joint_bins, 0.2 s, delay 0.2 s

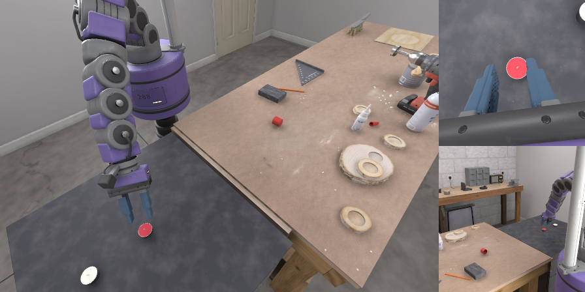R joints 24 18 -27 19 -102 -5 -51, 738 65 962, 57 10 -82, 18 -98 1, 38. Torso joints 166. Base. Camera 985 273 1469, -67 3 -74, 9 100 -4

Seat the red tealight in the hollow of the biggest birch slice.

126 132 132 127 119 131 129 151 128 128 128 128
